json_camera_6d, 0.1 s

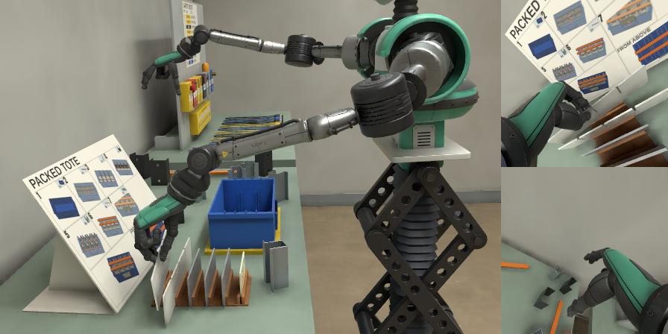R -296 -261 1754, -16 95 28, -98 -20 9, 96, tips 15 -12 123, 23 106 124, 6 106 125, -10 40 66, -21 39 59. L -179 173 1031, 4 97 24, 100 -2 -6, 0, tips 15 -41 123, 22 -54 125, 5 -52 125, -10 -40 61, -21 -40 56. Base. Camera 507, -4 -97 -25
{"right": {"position": [-0.296, -0.261, 1.754], "rotation": [-0.142, 0.258, -0.955, -0.976, -0.196, 0.092], "gripper": 0.096, "thumb": [0.015, -0.012, 0.123], "index": [0.023, 0.106, 0.124], "middle": [0.006, 0.106, 0.125], "ring": [-0.010, 0.040, 0.066], "little": [-0.021, 0.039, 0.059]}, "left": {"position": [-0.179, 0.173, 1.031], "rotation": [0.057, -0.245, 0.968, 0.998, -0.024, -0.064], "gripper": 0.000, "thumb": [0.015, -0.041, 0.123], "index": [0.022, -0.054, 0.125], "middle": [0.005, -0.052, 0.125], "ring": [-0.010, -0.040, 0.061], "little": [-0.021, -0.040, 0.056]}, "base": [0.000, 0.000, 0.000]}

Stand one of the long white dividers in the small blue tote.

{"right": {"position": [-0.296, -0.261, 1.754], "rotation": [-0.142, 0.258, -0.956, -0.976, -0.196, 0.092], "gripper": 0.096, "thumb": [0.015, -0.012, 0.123], "index": [0.023, 0.106, 0.124], "middle": [0.005, 0.106, 0.125], "ring": [-0.010, 0.041, 0.066], "little": [-0.021, 0.038, 0.060]}, "left": {"position": [-0.180, 0.144, 1.024], "rotation": [0.057, -0.246, 0.968, 0.998, -0.022, -0.064], "gripper": 0.000, "thumb": [0.020, -0.076, 0.103], "index": [0.019, -0.034, 0.115], "middle": [0.005, -0.033, 0.113], "ring": [-0.010, -0.040, 0.058], "little": [-0.021, -0.040, 0.054]}, "base": [0.000, 0.000, 0.000]}
